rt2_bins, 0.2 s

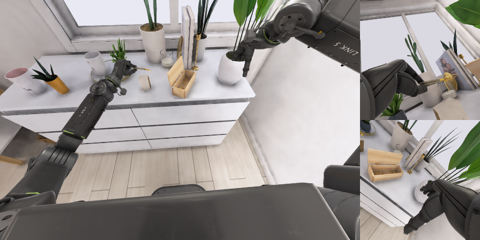R 511 -250 235, 0 0 -100, 100 0 0, 81, tips 13 -10 103, 18 89 104, 3 90 105, -11 90 102, -24 88 86. L 692 179 133, 70 -55 -45, -50 7 -86, 0, tips 12 -29 105, 14 -43 105, 5 -37 56, -8 -34 51, -18 -34 46. Camera 125 -5 483, 56 -4 -83, -7 -100 0

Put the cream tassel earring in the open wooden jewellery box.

0 128 128 128 128 128 128 0 128 128 128 128 128 128 128 128 128 128 128 128 128 128 128 124 110 136 120 145 149 255 128 128 128 128 128 128 128 128 128 128 128 128 128 128 128
